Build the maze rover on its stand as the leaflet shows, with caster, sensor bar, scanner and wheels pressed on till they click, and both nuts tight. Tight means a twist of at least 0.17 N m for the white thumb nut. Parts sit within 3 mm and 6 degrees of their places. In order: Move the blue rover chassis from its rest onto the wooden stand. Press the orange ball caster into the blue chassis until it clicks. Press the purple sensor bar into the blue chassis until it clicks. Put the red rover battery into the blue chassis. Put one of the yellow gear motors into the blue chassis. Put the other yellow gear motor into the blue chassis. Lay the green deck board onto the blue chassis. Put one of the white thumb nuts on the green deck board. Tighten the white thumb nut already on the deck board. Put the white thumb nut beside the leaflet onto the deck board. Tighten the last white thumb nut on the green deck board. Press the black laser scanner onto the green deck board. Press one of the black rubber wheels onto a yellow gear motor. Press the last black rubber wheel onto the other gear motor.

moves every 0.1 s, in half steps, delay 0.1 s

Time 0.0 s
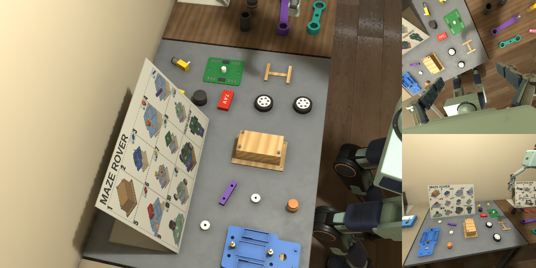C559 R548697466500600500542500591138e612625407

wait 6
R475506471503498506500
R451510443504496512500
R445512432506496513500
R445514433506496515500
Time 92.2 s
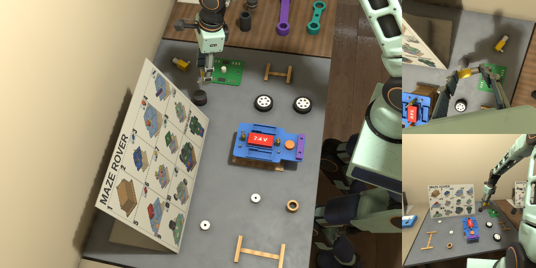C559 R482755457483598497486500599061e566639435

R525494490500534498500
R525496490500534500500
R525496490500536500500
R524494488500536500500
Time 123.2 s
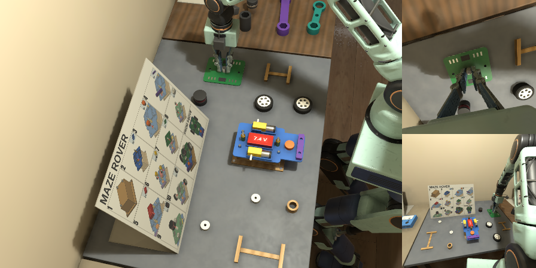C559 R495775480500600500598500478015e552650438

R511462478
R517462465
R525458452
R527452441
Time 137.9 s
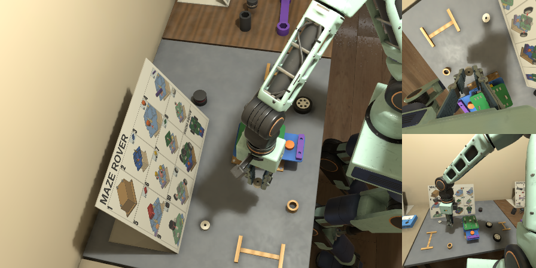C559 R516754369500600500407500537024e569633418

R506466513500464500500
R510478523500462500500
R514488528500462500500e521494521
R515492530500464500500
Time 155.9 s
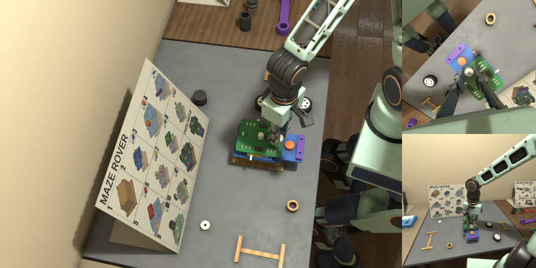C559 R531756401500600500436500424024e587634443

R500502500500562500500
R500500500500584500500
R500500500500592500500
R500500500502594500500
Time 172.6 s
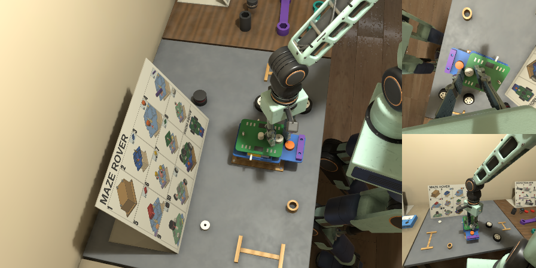C559 R531756401500600499415500448033e591628426

R500500500500478500500
hold
hold
R500500500500500500487
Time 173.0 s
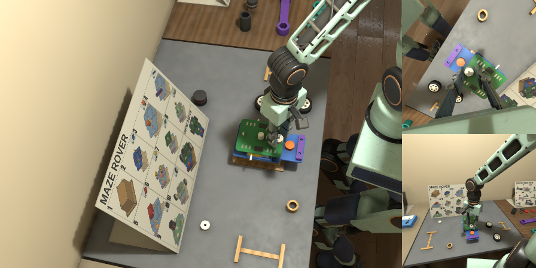C559 R531756401500600500424500435033e591628428

hold
hold
hold
hold
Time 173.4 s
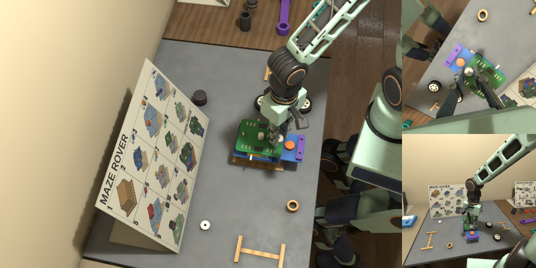C559 R531756401500600500424500435024e591628428

R500500500500500500495
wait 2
R500502500500516500500
R500502500500536500500
R500504498500562500500
R500504498500584500500
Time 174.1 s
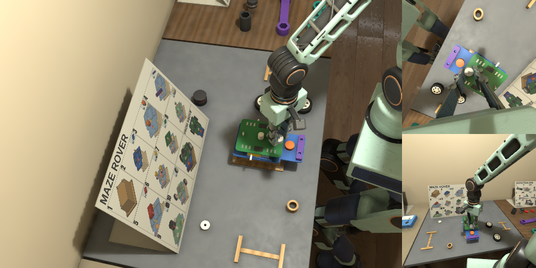C559 R531756401500600499413500451024e592627423

R500502498502594500500
R500502498502598500500
R500502498500598500500
R500504498500596500500
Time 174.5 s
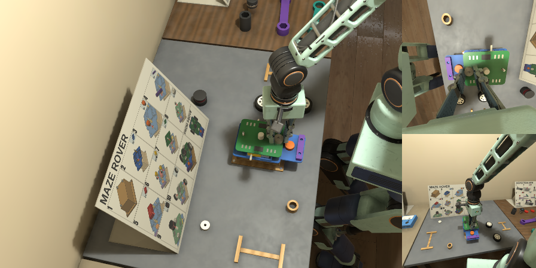C559 R531756400500600500402500519024e593626414

R500504498500598500500
R500504498500592500500
R500504498500572500500
R502504498500548500500
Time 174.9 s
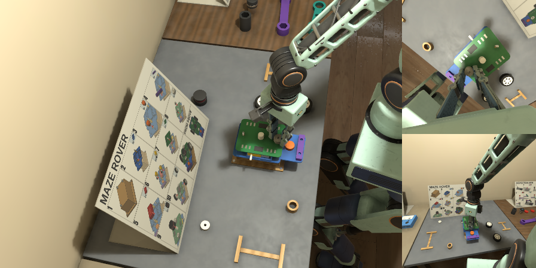C559 R531756400500600500432500573024e593625412

R502502498498526500500
hold
hold
R500504498500516500500
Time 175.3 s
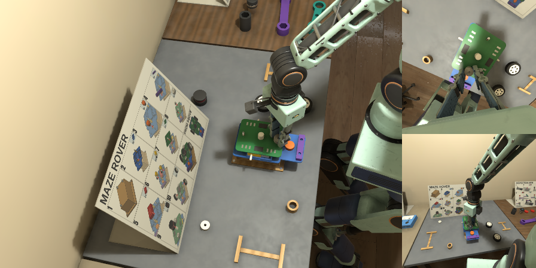C559 R531756400500600500450500587024e594625411

R500504498500534500500
R500502498500556500500
R500502498500574500500
R500502498500584500500
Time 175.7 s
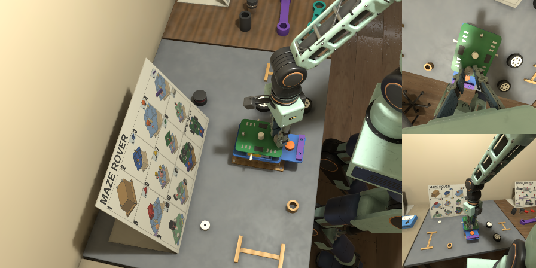C559 R531756400500600500480500598024e593625410

R500502498500586500500
R500502498498586500500
R502502498498584500500
R500502498500584500500
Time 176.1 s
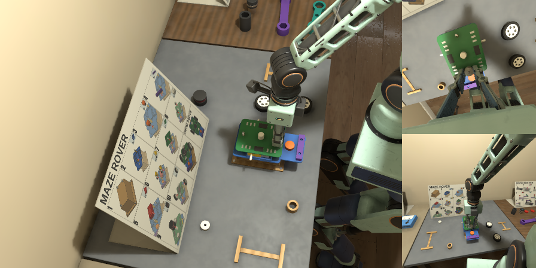C559 R531756400500600500536500593024e593625410

R500502498500582500500
R500502500500566500500
R500502500500544500500
R500502500500522500500
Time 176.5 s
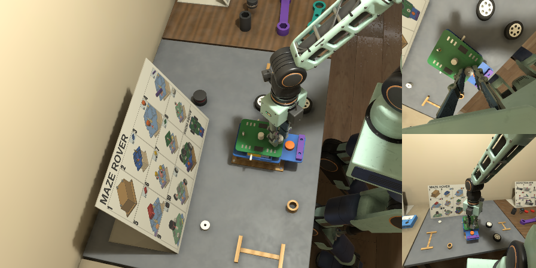C559 R530756400500600500583500556024e593625409

R500502500500508500500
hold
hold
R500500500500516500500
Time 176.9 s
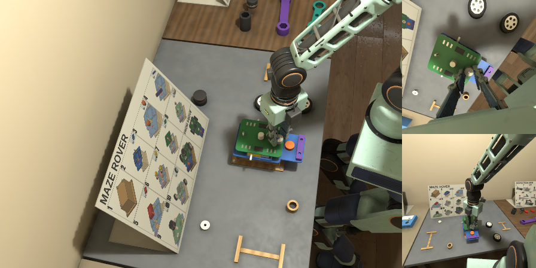C559 R530756400500600500586500550024e593625409

R500500500500534500500
R500500500500556500500
R500500500500576500500
R500500498500584500500
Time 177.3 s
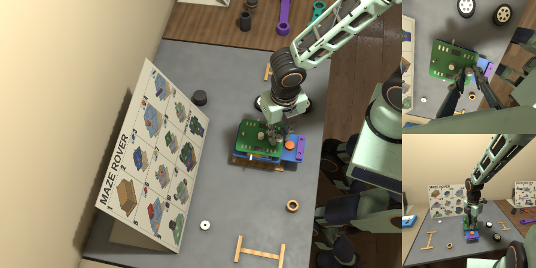C559 R530756400500600500596500527024e593625409

R500500500500586500500
R500500500500584500500
R500500500500586500500
R500500500500586500500
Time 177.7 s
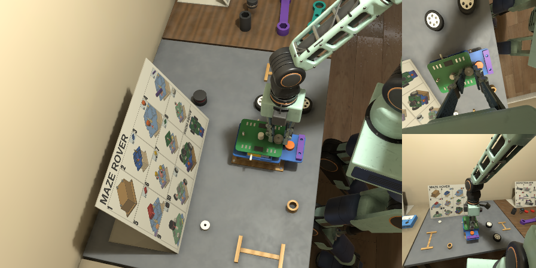C559 R530756400500600500594500465024e593625409

R502500500500582500500
R502500500500564502500
R502500500500546500500
R500500500500522500500
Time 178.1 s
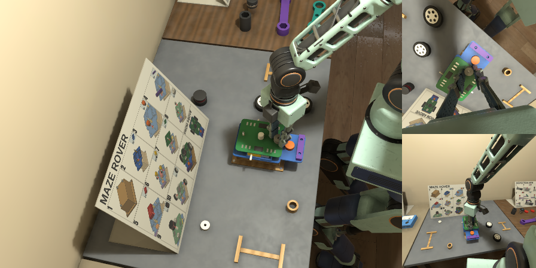C559 R530756400500600500555500417024e594625408

hold
R500500498500502500500
hold
hold
R500500500500502500490
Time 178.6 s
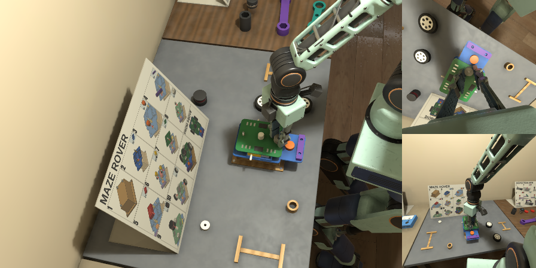C559 R530756400500600500551500414024e593625408

hold
hold
hold
hold
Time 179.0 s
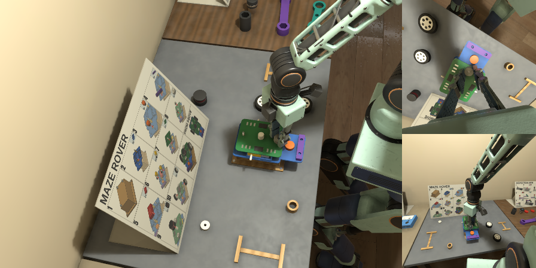C559 R530756400500600500550500414023e593625408

hold
R500500500500516500500
R500500500500530500500
R500500500500522500500
R500500500500508500500
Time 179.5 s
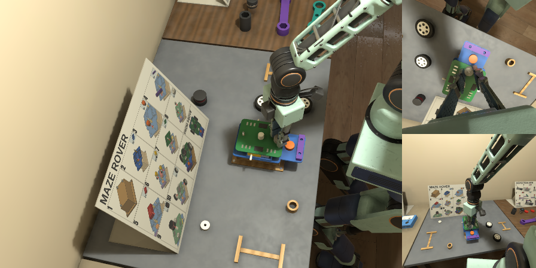C559 R530756401500600500539500408023e593625408

hold
hold
R500500500500504500515
R500500500500504500513
R500500500500502500500
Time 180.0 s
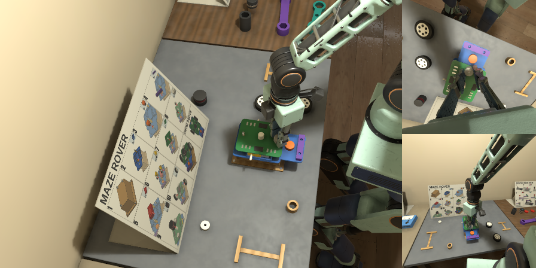C559 R530756401500600500538500407027e593625408

hold
hold
hold
R500488500500496500500
R502476498500490500500
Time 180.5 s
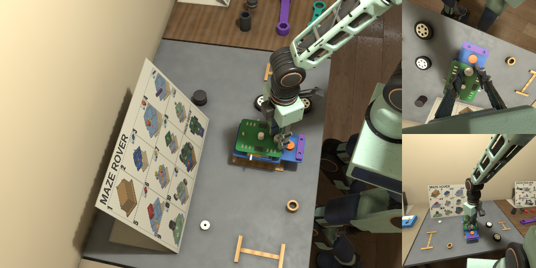C559 R530756401500600500537500407036e593625408

R502482498500492500504
R500494500
hold
R500500500500500500497
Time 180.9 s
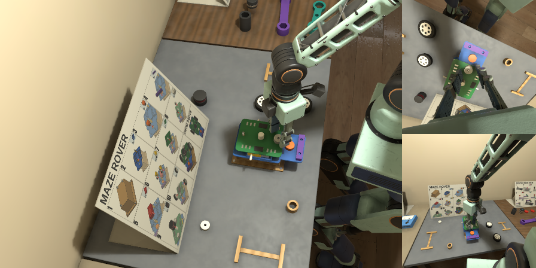C559 R530753400500600500542500409040e597625406

hold
Re498500510
hold
hold
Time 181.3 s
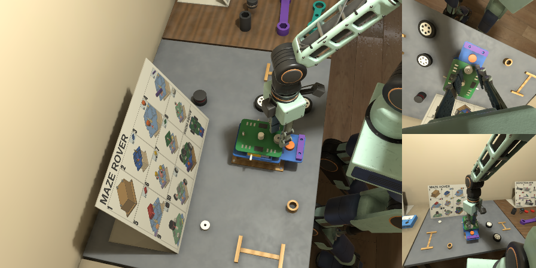C559 R530753400500600500542500409037e596625406

Re499502518
hold
Re497502535
Re493504550
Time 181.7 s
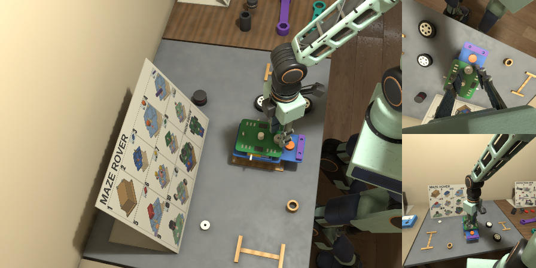C559 R530753400500600500542500409037e596625412

R498490502500498500505e501504544
R500474500500490500500
R500470500500490500500
R500484502
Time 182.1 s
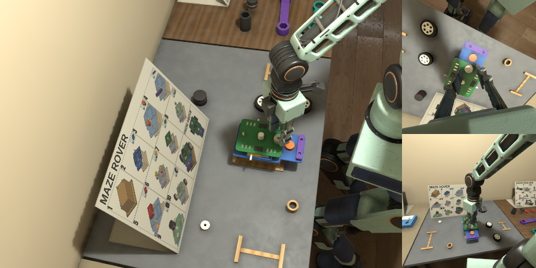C559 R530750400500600500545500411042e597625418

hold
hold
hold
R500500500500498500503
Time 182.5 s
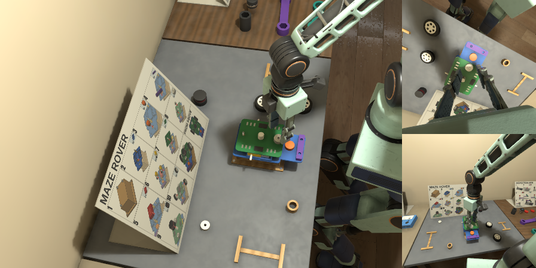C559 R530748401500600500547500411042e598626420

hold
R500500498500500500496
hold
R500500500500498500500e501500492
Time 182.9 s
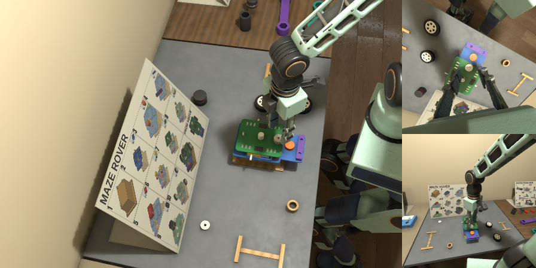C559 R530748400500600500547500412040e598626420

R497500496500490500500e501498480
R493498493500482500500e497496468
R488496488500474500500
R486494486500468500500
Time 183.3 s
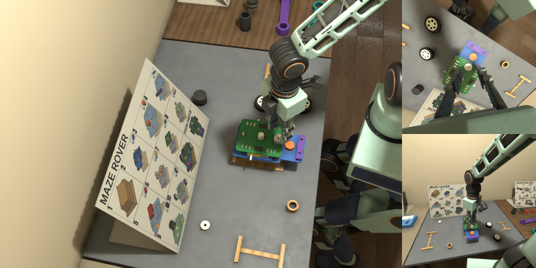C559 R529748399500600500556500417040e598625414

R487494484500464500500
R487494484500464500500e490502502
R487496484500464500500
R487496484500464500500
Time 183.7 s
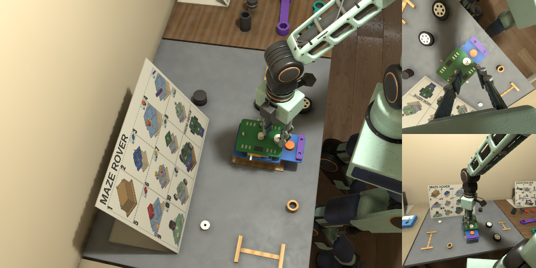C559 R527747396500600501574500432040e596625412

R487494484500464500500
R487494484500464500500
R487496484500464500500
R485496482498464500500
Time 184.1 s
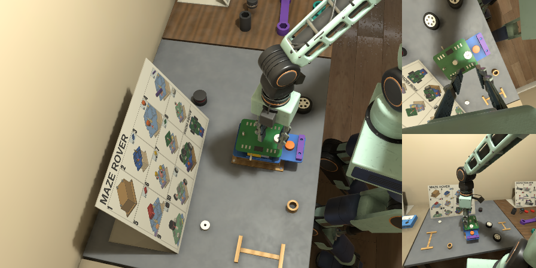C559 R524746392500600501591500459040e591627420

R485496482498464500500
R487496484500464500500
R487494482500464500500
R485494482500464500500e472514529
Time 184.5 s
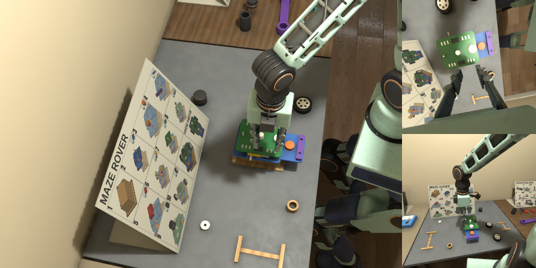C559 R520744388500600500599500486040e585629426

R485494482500464500500
R485496482500464500500
R481502479500464500500
R474506474500464500500
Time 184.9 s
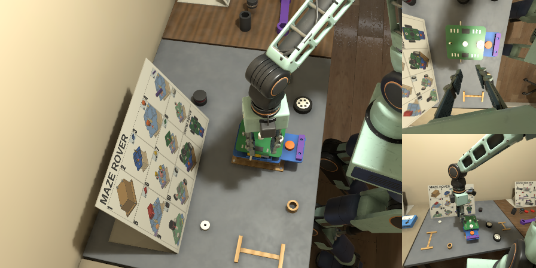C559 R518743384500600500599500510040e580631429

R469510470500464500500e444526517
R467512467498464500500
R464514465498464500500
R464514463500462502500
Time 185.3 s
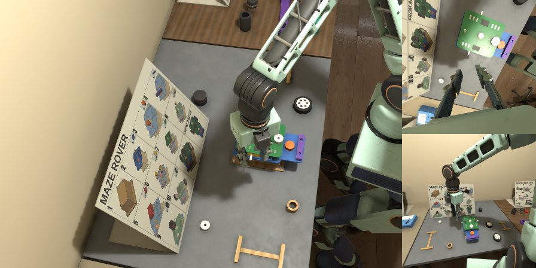C559 R511745378501600500593499537040e568637433

R464514461500462502500e443534499
R466512463500464500500
R464512465500464500500
R464510463498464502500
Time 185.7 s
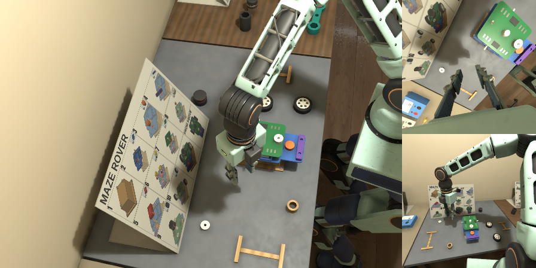C559 R503749369501600501576499565040e552646431

R462512465498464502500
R463512467500464502500e452538489
R462514465500464500500
R465514467498464500500
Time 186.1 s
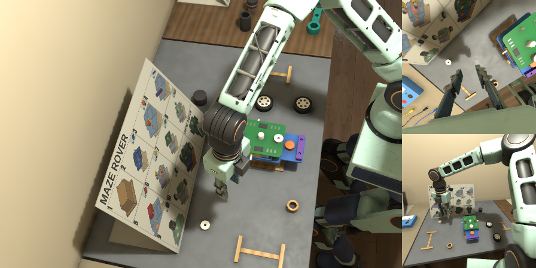C559 R494751361500600501555499583040e541655428

R467512467498464502500
R466512465500464502500
R466512463500464500500
R467516467500464500500
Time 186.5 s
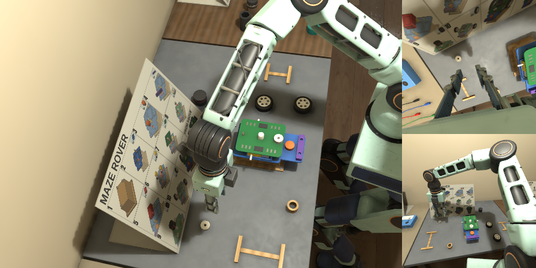C559 R488754354500600500533500594040e536660424

R472536478498464502500e470542486
R480556489498466502500
R483556496500470502500
R487544496500476502500
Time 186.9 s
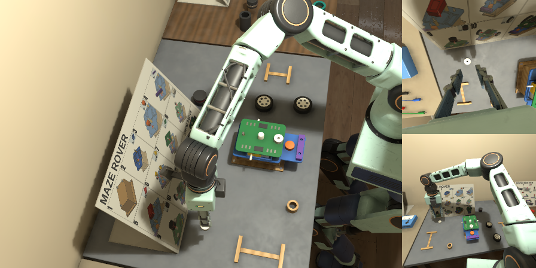C559 R481763349500600500504500600040e528671420

R491534497500482500500
R494524499498488500500
hold
R500502502
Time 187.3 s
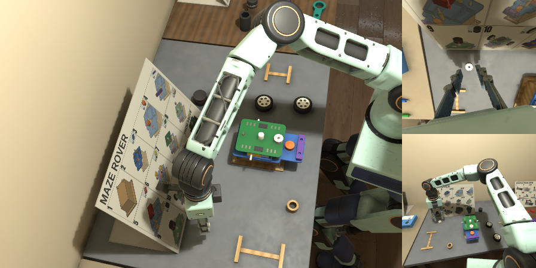C559 R480770348500600500492500600040e526675419

hold
hold
R500514500502500500503e494512501
R500528500502500500497
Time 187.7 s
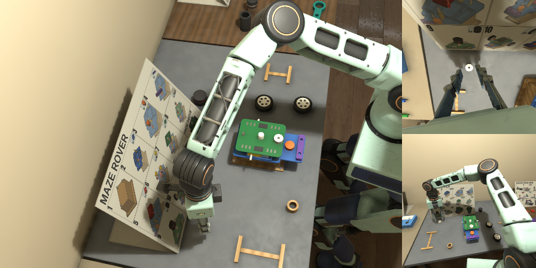C559 R480770349500600500491500600040e525675420

R500534500500500500500
R500530500500500500495
R502524500
R502516498
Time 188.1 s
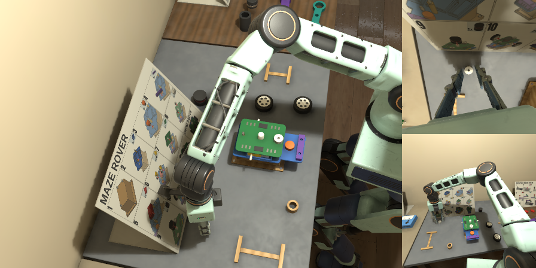C559 R480777349500600501491499600036e524678419

hold
hold
hold
R498500500500500500484
hold
